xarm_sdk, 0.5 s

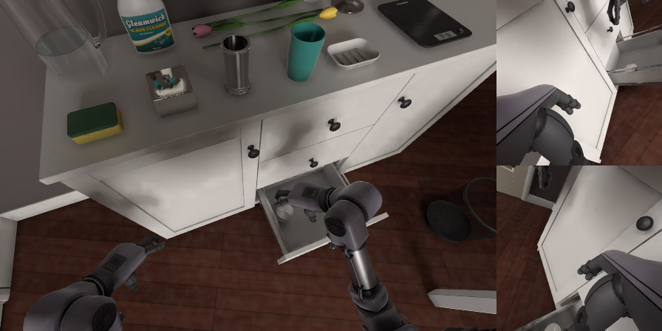R 355 -222 531, 0 0 -100, 76 65 0, 96, tips 15 -13 123, 26 105 124, 5 106 125, -11 40 66, -27 38 60. L 355 222 532, 0 0 -100, -76 65 0, 96, tips 15 12 123, 26 -105 124, 5 -106 125, -11 -40 66, -27 -38 60. Base. Head -20 62. Camera 220 -22 1187, 44 -16 -88, -34 -94 0
right.set_servo_cartesian([354.9, -221.6, 530.8, -179.9, 0.2, 130.2])
right.set_gripper_position(850)
right.move_thumb(14.9, -12.6, 122.9)
right.move_index(25.9, 105.3, 124.5)
right.move_middle(5.0, 106.1, 125.4)
right.move_ring(-11.3, 40.2, 66.2)
right.move_little(-27.1, 37.7, 59.6)
left.set_servo_cartesian([354.8, 221.7, 532.0, -179.9, 0.0, -130.2])
left.set_gripper_position(850)
left.move_thumb(15.0, 12.3, 123.0)
left.move_index(25.9, -105.5, 124.4)
left.move_middle(5.0, -106.3, 125.3)
left.move_ring(-11.3, -39.9, 66.3)
left.move_little(-27.1, -37.7, 59.6)
base.move(0.0, 0.0, 0.0)
head.move(-19.9, 62.1)

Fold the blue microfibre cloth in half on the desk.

right.set_servo_cartesian([355.1, -221.8, 584.7, -179.9, 0.2, 130.2])
right.move_thumb(14.8, -12.7, 123.2)
right.move_index(26.3, 105.7, 124.6)
right.move_middle(5.0, 105.9, 125.3)
right.move_ring(-11.1, 40.2, 66.1)
right.move_little(-26.8, 37.8, 59.5)
left.set_servo_cartesian([355.0, 221.6, 585.7, -179.9, 0.0, -130.2])
left.move_thumb(15.0, 12.0, 123.1)
left.move_index(25.9, -105.4, 124.4)
left.move_middle(5.0, -106.2, 125.3)
left.move_ring(-11.5, -39.9, 66.1)
left.move_little(-26.8, -37.7, 59.5)
base.move(-0.2, -0.1, 0.0)
head.move(-20.1, 62.0)
